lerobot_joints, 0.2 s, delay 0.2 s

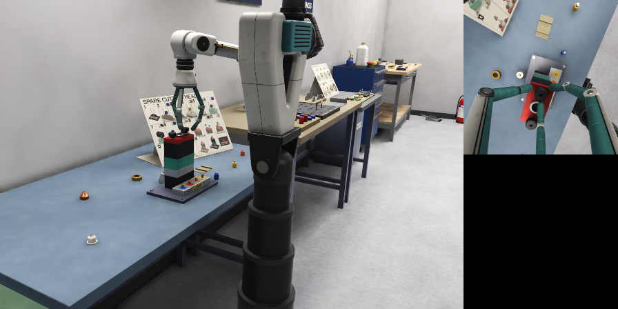R joints 66 61 -67 134 82 -99 -96, 437 -230 215, 0 0 -100, -97 24 0, 37, tips 0 -25 199, 22 13 200, -21 12 199. Torso joints 424. Base. Camera -382 926 548, 46 -84 -29, -87 -49 3
{"j1.pos": 66.0, "j2.pos": 60.6, "j3.pos": -66.8, "j4.pos": 134.1, "j5.pos": 82.1, "j6.pos": -99.4, "j7.pos": -95.6, "grip.pos": 21, "thumb_x.pos": 0.0, "thumb_y.pos": -24.8, "thumb_z.pos": 199.0, "index_x.pos": 21.8, "index_y.pos": 12.7, "index_z.pos": 199.7, "middle_x.pos": -21.2, "middle_y.pos": 12.4, "middle_z.pos": 199.2, "t1.pos": 423.7, "forward.pos": 0.0, "left.pos": 0.0, "turn_left.pos": 0.0}

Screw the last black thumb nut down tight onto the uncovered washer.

{"j1.pos": 67.7, "j2.pos": 60.8, "j3.pos": -68.9, "j4.pos": 134.2, "j5.pos": 82.2, "j6.pos": -98.6, "j7.pos": -154.9, "grip.pos": 16, "thumb_x.pos": 0.0, "thumb_y.pos": -20.8, "thumb_z.pos": 200.0, "index_x.pos": 16.8, "index_y.pos": 9.7, "index_z.pos": 199.8, "middle_x.pos": -17.1, "middle_y.pos": 10.3, "middle_z.pos": 199.8, "t1.pos": 424.5, "forward.pos": -0.1, "left.pos": 0.1, "turn_left.pos": 0.0}
